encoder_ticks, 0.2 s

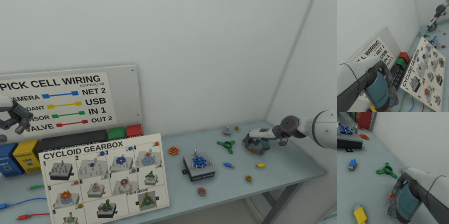R joints 4 89 -27 83 127 -26 -50, 514 -728 873, 0 0 -100, 96 26 0, 2, tips 24 40 134, 27 70 137, 9 54 82. L joints 109 63 -90 111 98 -59 -2, 643 217 1228, 0 0 -100, -65 76 0, 8, tips 24 -38 133, 26 -79 136, 9 -54 93. Torso joints 552. Base. Camera 130 -38 1552, 75 -35 -56, -42 -91 0
2098,3060,1737,2989,3489,1755,1484,2,24,40,134,27,70,137,9,54,82,3289,2765,1025,3307,3158,1379,2027,8,24,-38,133,26,-79,136,9,-54,93,552,0,0,2048

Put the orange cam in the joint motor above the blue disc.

2100,3091,1738,3024,3526,1735,1435,0,25,52,129,30,59,131,9,54,80,3289,2765,1025,3307,3158,1379,2027,8,24,-38,133,26,-78,136,9,-55,92,553,0,0,2048
